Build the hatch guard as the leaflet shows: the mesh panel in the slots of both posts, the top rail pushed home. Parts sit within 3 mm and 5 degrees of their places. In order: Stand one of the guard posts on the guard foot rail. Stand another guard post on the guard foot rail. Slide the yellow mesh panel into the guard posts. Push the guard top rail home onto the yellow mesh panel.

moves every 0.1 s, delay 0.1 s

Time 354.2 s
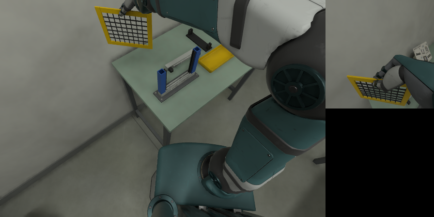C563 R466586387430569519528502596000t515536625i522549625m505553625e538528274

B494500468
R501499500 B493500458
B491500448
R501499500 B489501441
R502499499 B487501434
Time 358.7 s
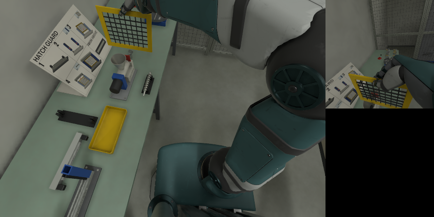C563 R466586388430569519528502596000t516536625i521550625m505552624e537528274

R500499499 B563501511
B560501511
B557500510
B553500509
B548500509
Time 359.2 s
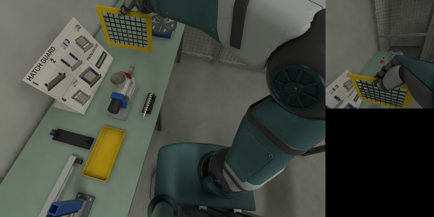C563 R466586387430569519528502596000t516536625i521550625m505552624e538528274

B543500509
B539500508
B533500507
B528500505
B522500504
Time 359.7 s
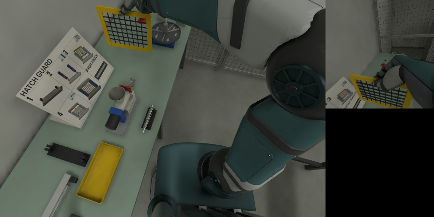C563 R466586387430569519528502596000t516536625i521550625m505552624e537528274

B517500504
B511500503
hold
hold
hold
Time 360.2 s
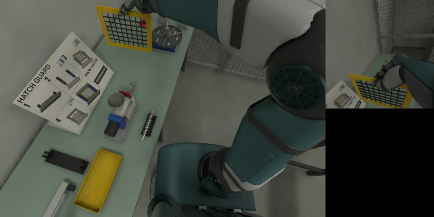C563 R466586387430569519528502596000t516536625i521550625m505552624e537528273

hold
hold
B500500501
B499500508
B498500518
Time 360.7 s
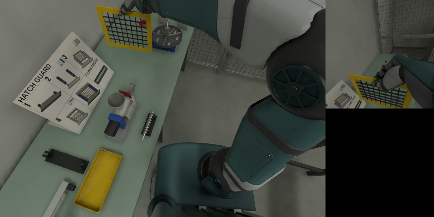C563 R466586387430569519528502596000t516536625i521550625m505552624e538528274

Rt504520492i500494497 B498500529
R499499499500500500500 B497500539
B496500549
B495500557
R499499498 B494500564
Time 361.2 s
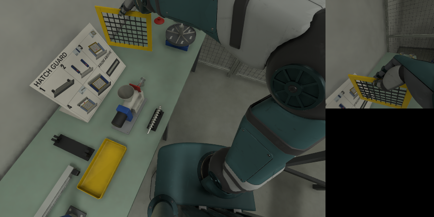C563 R466586387430569519528502596000t515537624i522550625m505553625e537528274

B493500570
B493500575
B493500578
B493499579
B493499580
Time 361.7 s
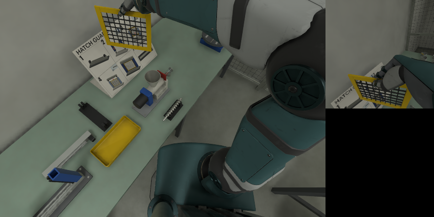C563 R466586387430569519528502596000t515537624i522550626m505553625e538528274

B493499579
B493500576
B493500571
B494500566
B495500559
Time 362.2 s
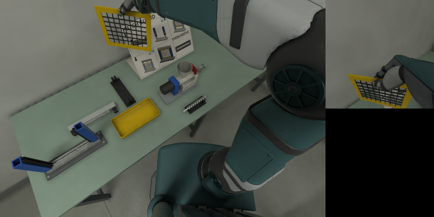C563 R466586387430569519528502596000t515537624i522550626m505553625e538528274

B495500551
B496500542
R501499500 B497500532
B498500521
R501500501 B499500511
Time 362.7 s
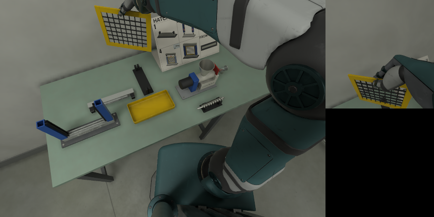C563 R466586387430569519528502596000t515537624i522550626m505553625e538528274

R502500500
hold
R500499500
hold
hold
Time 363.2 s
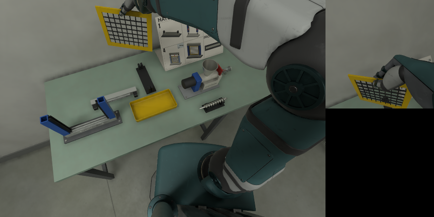C563 R466586387430569519528502596000t515537624i522550626m505553625e537528274

R499500499
R489501492500497500500
R477503485500495500500
R466505478499493500500
R459506473499491500500
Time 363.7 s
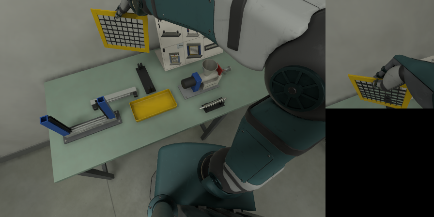C563 R461587384429569516524502597000t515537624i522550626m505553625e537528274

R457504469499490501500
R458503465499490501500
R460504462499490501500
R461504461499490501500
R462504460499490500500
